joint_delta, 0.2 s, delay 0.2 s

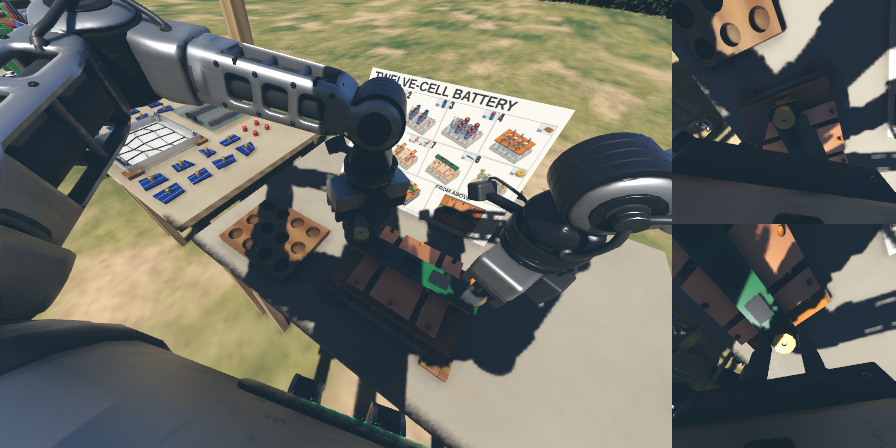R joints 106 46 -106 135 -86 79 38, 300 -141 125, 0 0 -100, 74 -67 0, 37. L joints 101 25 -101 112 97 -80 -58, 364 48 125, 0 0 -100, 59 -81 0, 37. Torso joints 429. Base. Head 16 50. Camera 113 22 447, 61 18 -77, 28 -96 0

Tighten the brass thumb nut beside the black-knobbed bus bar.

R490503512500498509026500 L515498486502507513976500 B500500500 E500500
